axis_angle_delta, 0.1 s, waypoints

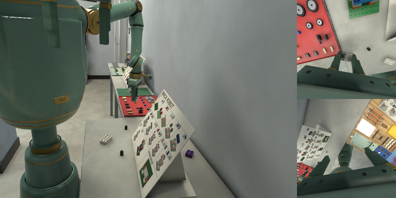R 451 -147 528, 0 0 -100, 0 -100 0, 110. L 98 507 147, -1 0 -100, 32 -95 0, 31. Base. Camera 797 -432 567, -51 79 -34, 83 55 6

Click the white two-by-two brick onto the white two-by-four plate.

right position: 0.0 0.0 0.0; rotation: -0.60 -0.77 0.24 0.1
left position: 5.2 2.3 1.1; rotation: 0.03 -0.06 1.00 8.1; gripper: 0.0
base: 0.0 0.0 0.0
